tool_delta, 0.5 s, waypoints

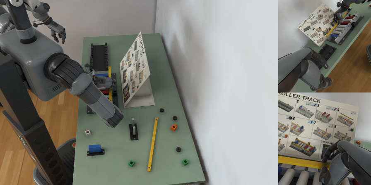R -169 1081 1092, 19 88 44, 98 -15 -12, 2, tips 17 31 108, 25 55 110, 6 45 63, -14 43 56. L -533 979 1420, 1 100 0, -98 1 20, 14, tips 17 -25 124, 25 -67 125, 6 -44 75, -13 -41 66. Base. Camera 1932, 1 72 69, 100 -1 0

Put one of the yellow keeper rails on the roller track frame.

R497500505501501500498t502507497i499492495m500500500r500500500 L500500500500500500501t500500500i500500500m500500500r500500500 B500500500
